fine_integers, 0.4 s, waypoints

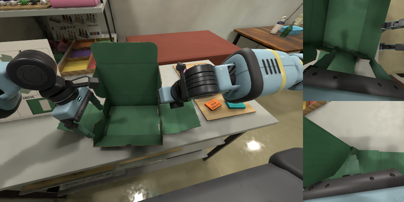R 506 -125 82, 53 26 -81, 13 -97 -22, 0. L 465 130 87, -5 -25 -97, -98 20 0, 103. Base. Head -13 48. Camera 216 -17 422, 65 -15 -75, -22 -98 0
50623,-12537,8183,-27683,-922,-8167,0,46462,13002,8738,18581,-22685,2338,10306,0,0,0,-2206,8423

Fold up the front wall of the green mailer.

50726,-12627,7468,-27830,-905,-7997,0,49220,12567,8927,18307,-22225,2986,8347,-10,1,-1,-2201,8422
